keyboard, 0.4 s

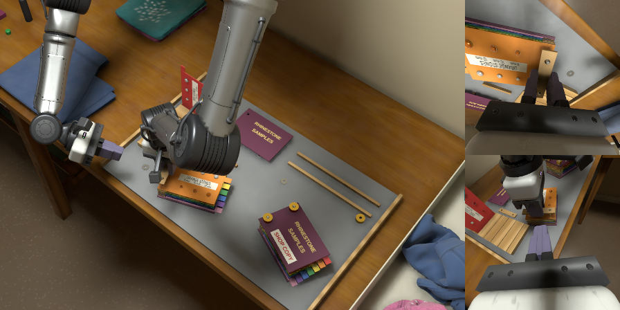R -277 1235 892, 92 37 -14, -15 0 -99, 0. L -159 1285 891, 1 100 0, -95 1 31, 19. Base. Camera 2185, 0 81 58, 100 0 0

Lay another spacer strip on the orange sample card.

L> f17 s2 x19
